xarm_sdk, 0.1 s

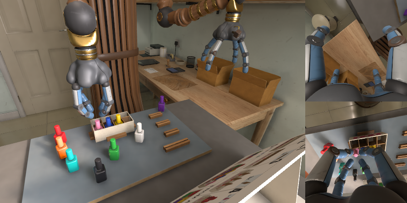R 513 -371 130, 0 0 -100, 91 42 0, 31, tips 0 -25 179, 25 0 179, 0 25 179, -25 0 179. L 599 222 218, 0 -1 -100, 0 -100 1, 195, tips 0 110 179, 110 0 179, 0 -110 179, -110 0 179. Camera 1020 -528 445, -68 54 -49, 61 79 2
right.set_servo_cartesian([512.5, -371.3, 130.0, 179.8, 0.0, 114.9])
right.set_gripper_position(134)
right.move_thumb(0.0, -25.1, 178.8)
right.move_index(25.2, 0.0, 178.6)
right.move_middle(-0.1, 25.4, 179.1)
right.move_ring(-25.3, 0.2, 178.8)
left.set_servo_cartesian([598.7, 221.8, 217.6, 179.6, -0.2, -0.1])
left.set_gripper_position(850)
left.move_thumb(0.0, 109.8, 178.8)
left.move_index(109.8, 0.0, 178.8)
left.move_middle(0.0, -109.8, 178.8)
left.move_ring(-109.8, 0.0, 178.8)

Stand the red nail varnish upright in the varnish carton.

right.set_servo_cartesian([504.3, -397.8, 130.2, 180.1, 0.1, 111.0])
right.set_gripper_position(135)
right.move_thumb(0.0, -24.7, 178.8)
right.move_index(25.4, 0.0, 178.6)
right.move_middle(-0.1, 25.5, 179.0)
right.move_ring(-25.7, 0.2, 178.9)
left.set_servo_cartesian([598.7, 221.9, 217.6, 179.7, -0.2, -0.1])
